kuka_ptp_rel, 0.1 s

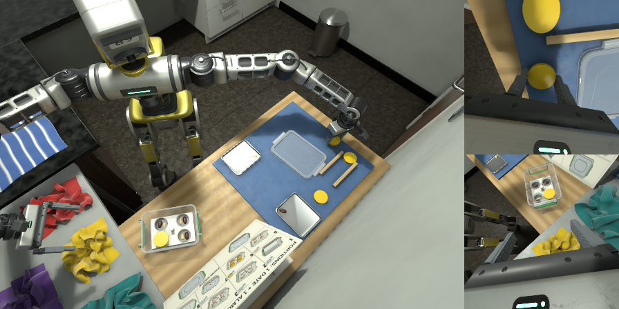R joints 103 55 -103 75 -39 76 -77, 511 -226 199, -1 71 -71, 100 1 0, 110. L joints 83 91 -100 46 -78 77 -31, 252 736 37, 1 0 -100, 24 -97 0, 52. Torso joints 394. Base. Camera 725 230 960, -45 6 -89, 15 99 -1

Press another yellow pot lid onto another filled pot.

L: PTP_REL {A1 1.53, A2 1.26, A3 2.67, A4 2.84, A5 -3.13, A6 2.87, A7 1.96}
L: GRIP(41.8)
